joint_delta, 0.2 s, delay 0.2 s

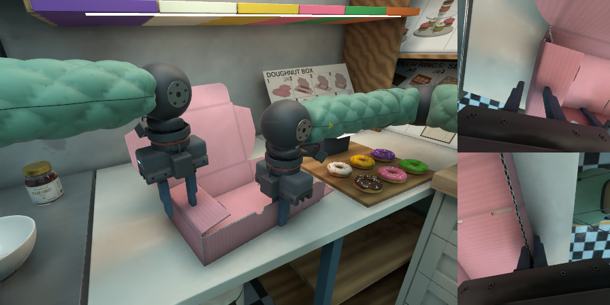R joints 80 37 -84 130 -97 95 0, 544 -39 15, 1 0 -100, -100 -5 -1, 3. L joints 103 48 -100 125 96 -84 78, 618 147 87, 0 -1 -100, 5 -100 1, 37. Torso joints 569. Base. Camera 246 258 354, 79 -47 -40, -53 -85 -4

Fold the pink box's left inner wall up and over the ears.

R499500499497501499497502 L493493497496495501503496 T499 B500500500
